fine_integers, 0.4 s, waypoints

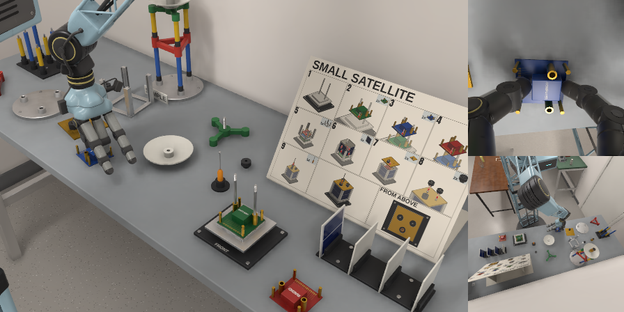R 501 130 27, -1 -4 -100, -42 -91 4, 37, tips 0 -31 176, 30 125 157, 0 29 178, -30 123 158. Base. Camera -328 -623 774, 74 33 -59, 41 -91 0
50069,12971,2738,30282,-6723,-99,3713,0,-3117,17583,3034,12490,15666,0,2926,17813,-3034,12325,15837,0,0,0

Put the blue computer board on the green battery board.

50065,12971,2715,30271,-6720,-101,1746,0,-1307,17002,3034,11778,16278,0,164,16821,-3034,11812,16348,1,-1,-1
